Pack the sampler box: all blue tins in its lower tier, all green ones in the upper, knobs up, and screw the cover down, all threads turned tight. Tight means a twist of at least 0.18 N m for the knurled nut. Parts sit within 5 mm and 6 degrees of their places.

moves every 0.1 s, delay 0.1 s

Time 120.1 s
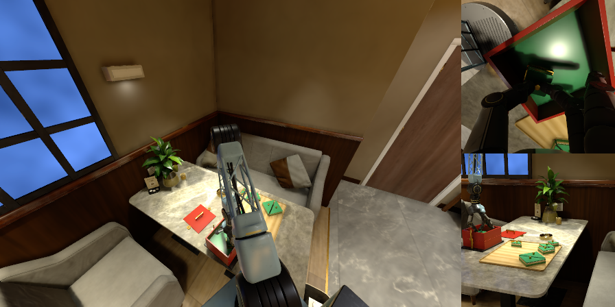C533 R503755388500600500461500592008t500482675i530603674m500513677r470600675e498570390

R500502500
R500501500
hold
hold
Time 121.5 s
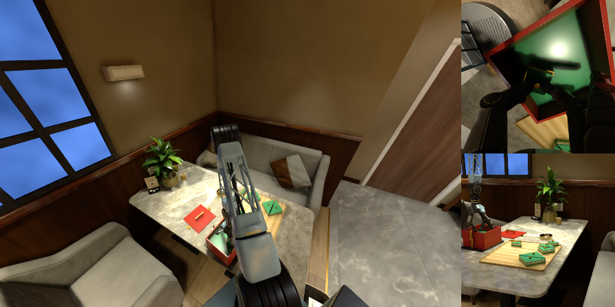C533 R503754388500600500461500592015t500479675i530606672m500517678r470604672e498570390

R514464512t500496500i500512491m500505500r500514490
R526462521t500497501i500509493r500513490
R538474531i500510492m500504501r500510492
R545489536i500508493r500507494
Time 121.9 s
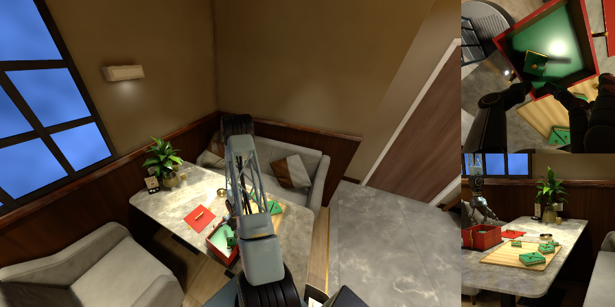C533 R510740394500600500461500592022t500476676i530617664m500521678r470618662e509557384

R548499540t500499500
R549501541i500502498
R551503541i500505496r500501499
R553505540i500505496r500501499
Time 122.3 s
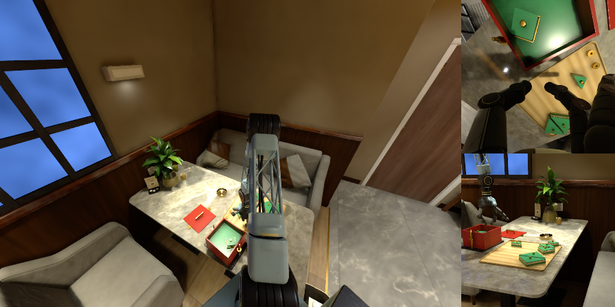C533 R530739410500600500461501592025t500475676i530621660m500523678r470624657e533557385

R552506541i500503497
R550506541
R550506541501499500500i500501499
R551506540i500503497
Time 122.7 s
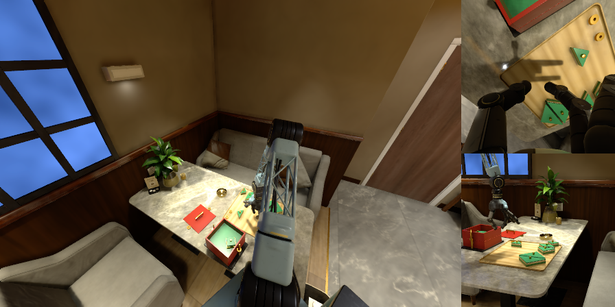C533 R551742428500600499461501592025t500475676i530622659m500523678r470624657e555564386

R551505540
R551505540
R550504541
R550505541
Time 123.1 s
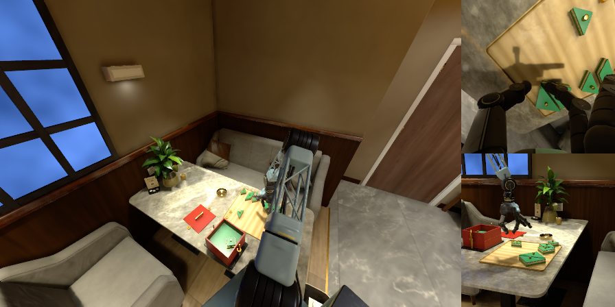C533 R572744445500600499460501592025t500475676i530622659m500523678r470625657e572574386

R551507541
R551509541
R546520537
R537533530
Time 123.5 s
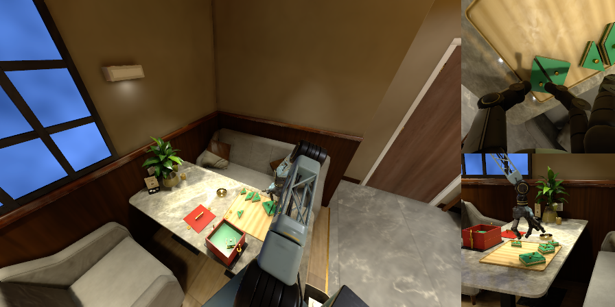C533 R593747462500600499460501592025t500475676i530622659m500523678r470625657e584588387

R522538518
R509533509
R501522502
R499512500
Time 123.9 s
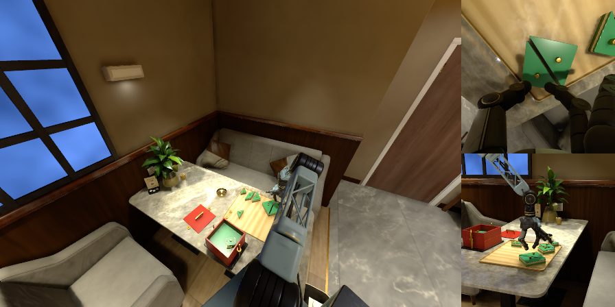C533 R601761468500600499460501592025t500475676i530622659m500523678r470625657e588607390

R499505500
R499503499
hold
hold
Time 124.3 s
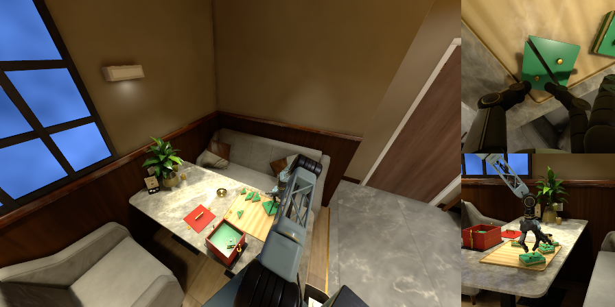C533 R601764468500600500460500592025t500475676i530622659m500523678r470625657e588609391

hold
R500505499t500503500i500502498m500497500
R501511499t500502500m500496499r500499501
R501518498t500505499i500499500m500491497r500496503
R502520499t500500501i500503497m500499500r500501500
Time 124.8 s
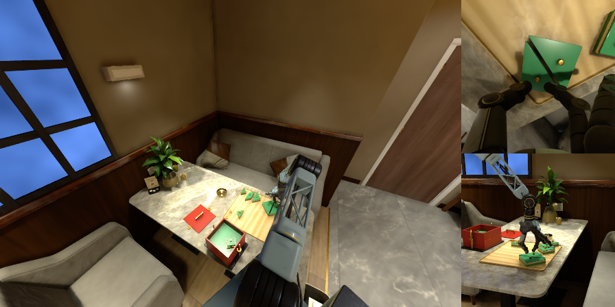C533 R601766468500600500460500592021t500476676i530622660m500521678r470624657e588611391

R501518499t500501500i500505496r500501499
R500513500t500501500i500506495m500502501
R499509499t500502499m500498499r500500501
R499506499t500505499i500499501m500493498r500496503
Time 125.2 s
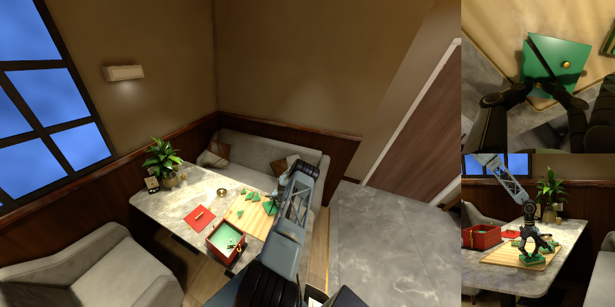C533 R601773468500600500460500592018t500477676i530623658m500519678r470624657e588617392

R500503500t500503500i500501499m500498500r500501500
R500503500t500503501m500502501
Rt500503501
Rt500504501i500501499
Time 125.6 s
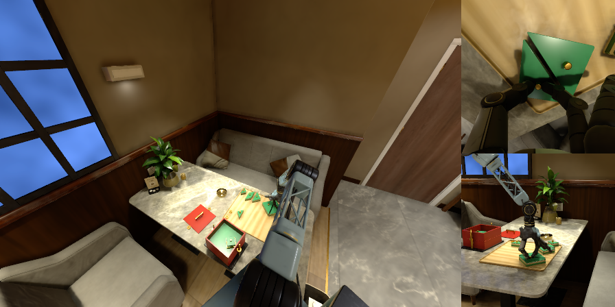C533 R602774468500600500460500592013t500481675i530624658m500518678r470625657e588618392

Rt500504500
Rt500505500
R499503501t500505500
R498502501t500502499m500497499r500499501
R499501501t500504498i500499501m500491497r500497503
Rt500507496i500495504m500485494r500493506
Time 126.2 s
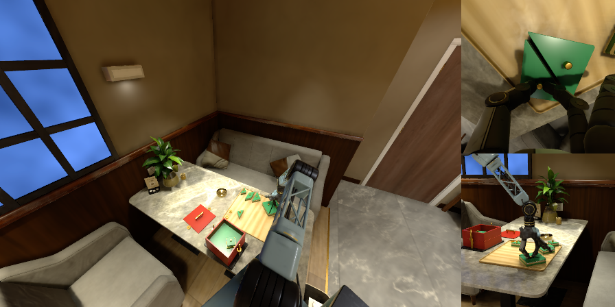C533 R601774468500600500460500592011t500485676i530623659m500519678r470625657e588618392

R499499500t500508496i500491507r500491507
R499498499t500508497i500491507m500486495r500492507
R499494500i500492506r500492506
R500490499i500492505r500492505
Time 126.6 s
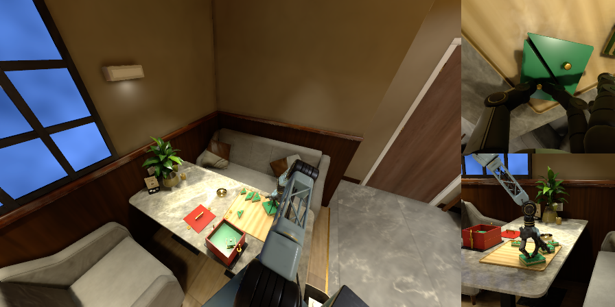C533 R601774468500600500460500592008t500485675i530614666m500517677r470616665e588618392

R499478499i500492505r500492505
R498465498i500493504r500492505
R490451493500497500500i500492504r500492505e502454490
R479447485500493500500i500493504r500492505e498445488
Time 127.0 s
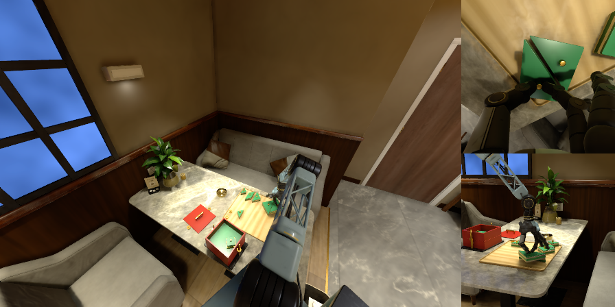C533 R601763467500600501460500592008t500485675i530605672m500517678r470606671e588610391

R464454475500487500500i500494503
R452466467499483500500i500495502r500497501
R446477461499481500500
R445482460499481501500i500497501
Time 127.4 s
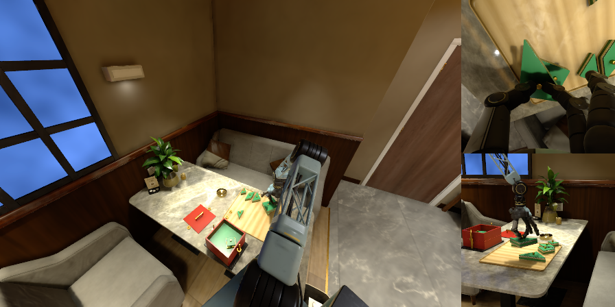C533 R585746456501600501443499582008t500485675i530597675m500517677r470599675e584587386

R443483459498481501500r500497501
R442483460498480500500
R442482460499480500500e472467493
R444481460499480500500
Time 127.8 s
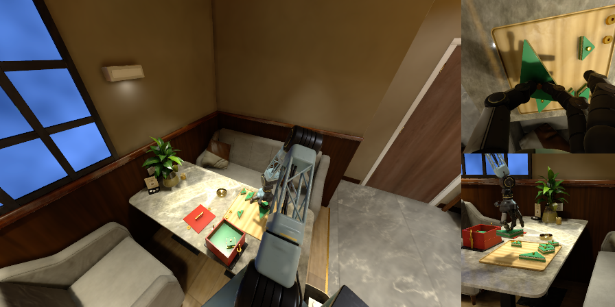C533 R562739439501600501422500563008t500485675i530595676m500517677r470596676e573570383

R446480459499481501500
R444482460499480501500
R443484460499480500500
R443486461499480500500
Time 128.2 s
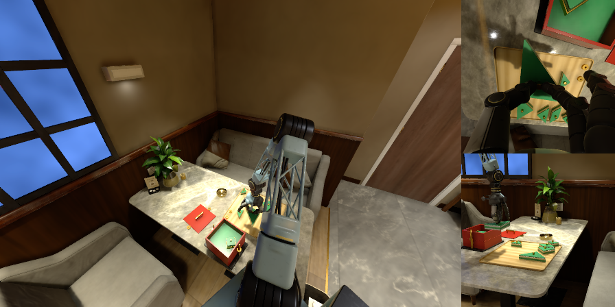C533 R539732422500600501408500539008t500485675i530595676m500517677r470596676e559557380

R444486461499481500500
R444487460499481500500
R444488459499480500500
R445490460499480500500e455486491
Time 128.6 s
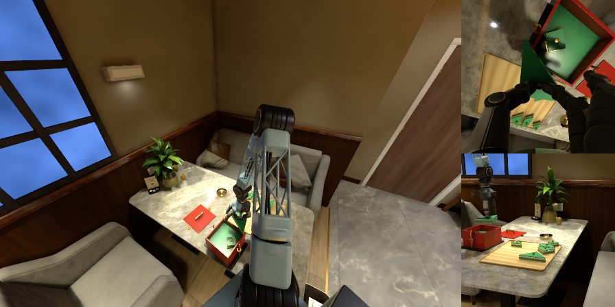C533 R516726405500600501401500511008t500485675i530595676m500517677r470596676e539547377

R449494463499482500500e458490493
R452498466499483500500e456494494
R460504472500486500500e455500496
R472511479500490500500e456506499
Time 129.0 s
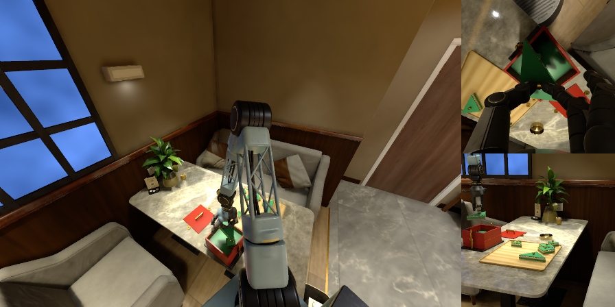C533 R496724390500600501401501485008t500485675i530595676m500517677r470596676e519543373

R481517485499493501500e456512502
R485519488499494501500e454514501
R486521489500495500500e450517500
R490525492e448523501
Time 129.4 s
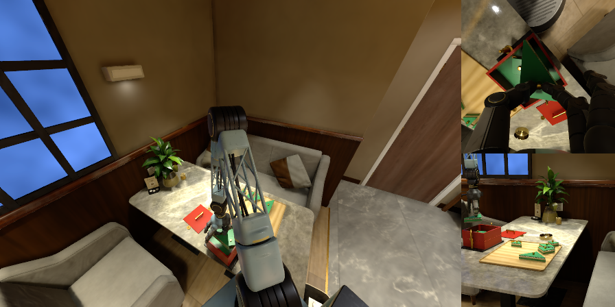C533 R488731384500600500403500475008t500485675i530595676m500517677r470596676e499546373

R495525496500499500500
R498517500500499500500
R501508500
R501503499
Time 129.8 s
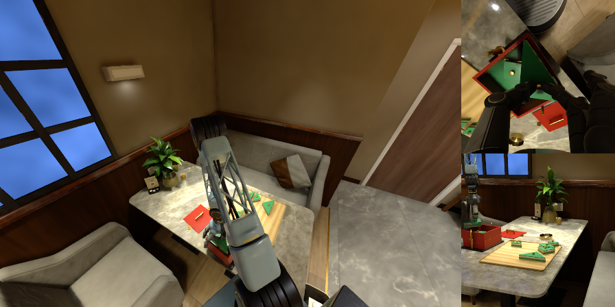C533 R486740382500600500404500473008t500485675i530595676m500517677r470596676e484555374

R500502499
hold
hold
hold
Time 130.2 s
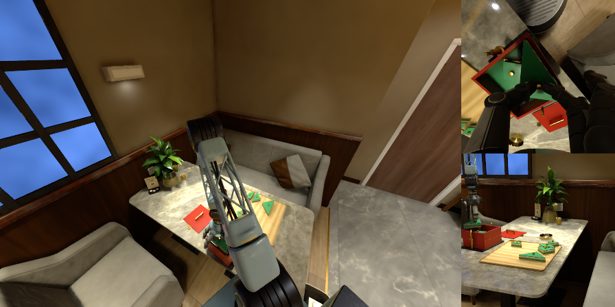C533 R486741382500600500404500473008t500485675i530595676m500517677r470596676e481556374

R501502500500501500500
R502506502
R502510502500501500500
R501512501
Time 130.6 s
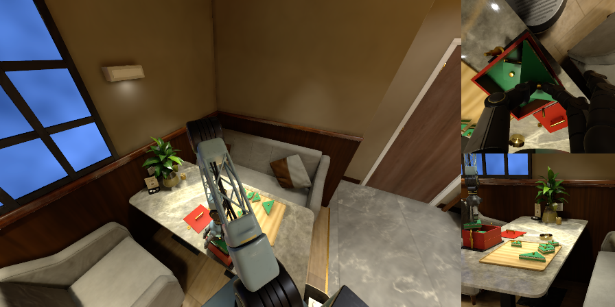C533 R486743383500600500403500474008t500485675i530595676m500517677r470596676e480558374

R498512500
R496513499
R498515499
R499517499
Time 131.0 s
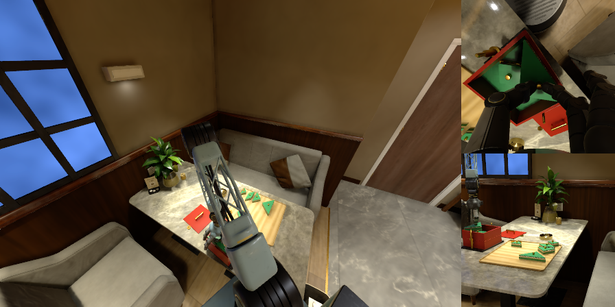C533 R485748383500600500403500474008t500485675i530595676m500517677r470596676e475563376

R500516500
R500515500
R501512499
R501510498
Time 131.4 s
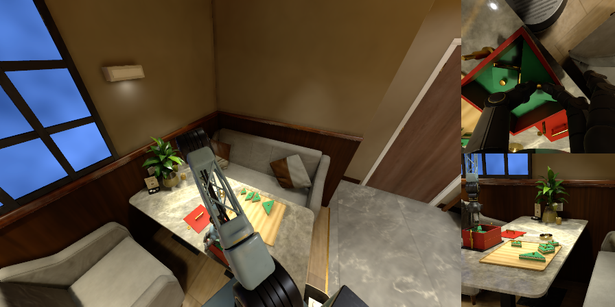C533 R485755382500600500403500474008t500485675i530595676m500517677r470596676e468571377

R501505499
R501503499
hold
hold
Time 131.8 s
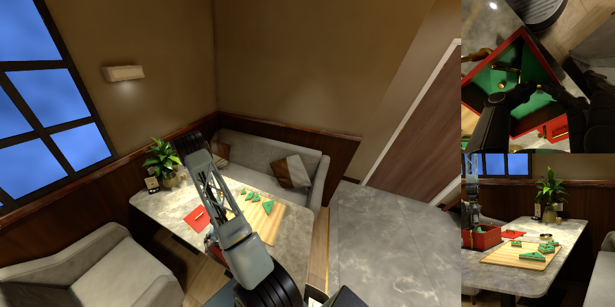C533 R486757382500600500403500474008t500485675i530595676m500517677r470596676e466574377

Rt500504499m500493498
R500502498t500500501m500500501
R500501498t500499500m500501500
R500501499500500500500t500499500
Rt500499499m500501499
R500501499t500498500m500502500
R500498499t500497500m500503500
R500493499m500504500
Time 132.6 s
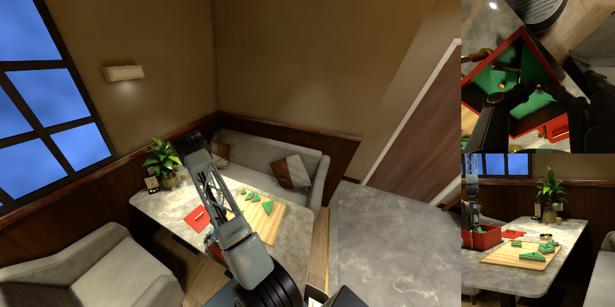C533 R486757382500600500403500475011t500483675i530595676m500518677r470596676e465574377

R500483500500501500500
R502473502500502500500t500497500i500511494m500502500r500511494
R506470507500506500500t500494500i500517491m500503500r500517491e535467498
R511473510500510500500i500517490r500517490
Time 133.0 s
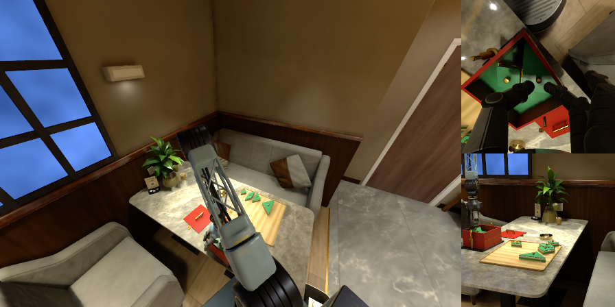C533 R486749383500600501403500477018t500480675i530600673m500521677r470601673e471567376

R513475512499512500500i500515490m500501500r500516489
R516480516499515500500i500513490r500513490
R523488521500520500500i500510492m500500501r500510492
R527496524500524500500i500507495
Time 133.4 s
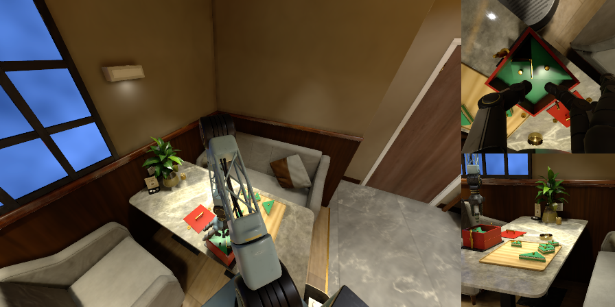C533 R491740387500600500400500492024t500476676i530618663m500523677r470619662e491555378

R529500526500528500500
R536501533500534501500e554504513
R543502537500539501500r500501499
R548504543500543501500
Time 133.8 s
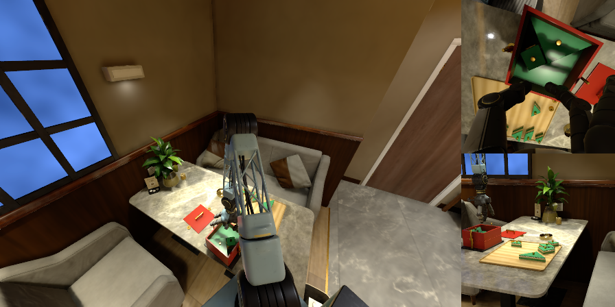C533 R503739398501600500405500531025t500475676i530625657m500523678r470624658e511555383

R550505545500545500500
R550505545500545500500
R549503545500545500500
R550503545501545500500
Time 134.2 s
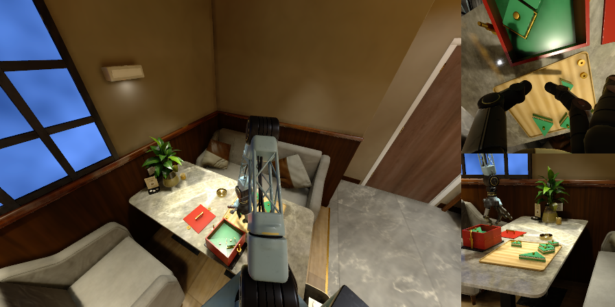C533 R525741419500600500450501586025t500475676i530624657m500523678r470625657e533560387

R550503545501545500500
R548503545501544500500
R547503545501544500500
R548504544501544500500
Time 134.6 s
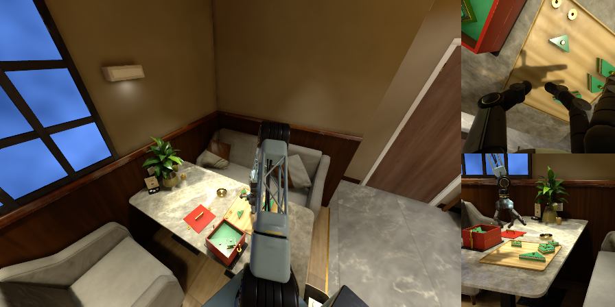C533 R545742438500600499513501599025t500475676i530624657m500523678r470625657e545567390

R549505544501545500500
R549506543500545499500
R548506543500544499500e507531513
R547507543501543499500
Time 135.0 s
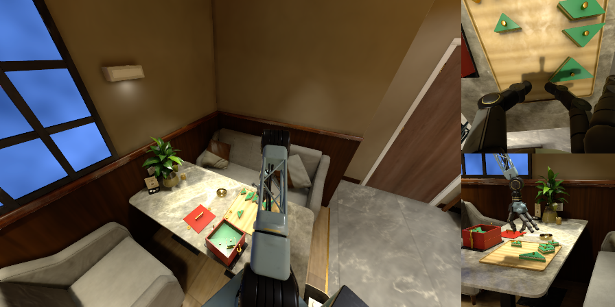C533 R566744457500600499571501571025t500475676i530624657m500523678r470625657e549577395

R547511541501542499500
R538523534501534499500
R527536525501525499500
R516539513502514499500
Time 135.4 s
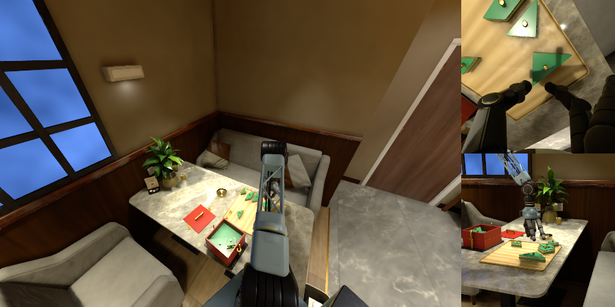C533 R583751472499600499597501523025t500475676i530624657m500523678r470625657e553594400

R507532505502506499500
R501520501
R499510501
R499504500
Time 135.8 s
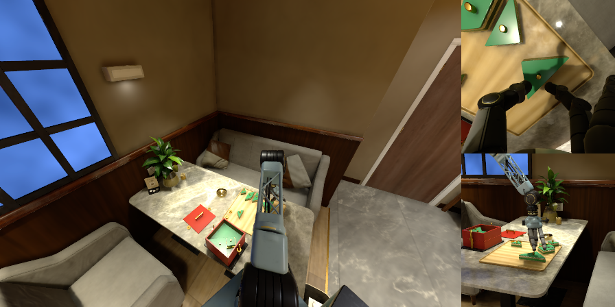C533 R586763475500600500599500514025t500475676i530624657m500523678r470625657e554608404

hold
R499500499
hold
hold
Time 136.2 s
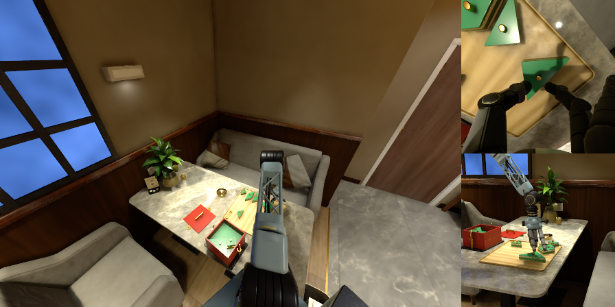C533 R586764475500600500599500514025t500475676i530624657m500523678r470625657e554608404

R500500500
R500501500t500501501m500498500
R501505500t500501500m500497499
R502511501t500504499i500498502m500492498r500496503
R502517501t500501500i500500499m500499500r500500501
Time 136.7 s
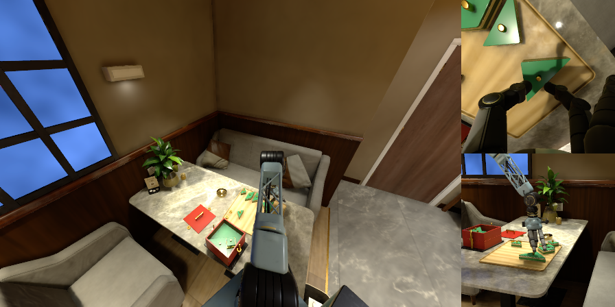C533 R586765475500600500599500514022t500476676i530624657m500521678r470625657e554609404

R501520501t500504499i500499501m500495499r500499501
R500518500t500500501i500501499m500502501r500502498
R500514500t500501501m500500501
R500509500t500501500m500499500r500501499
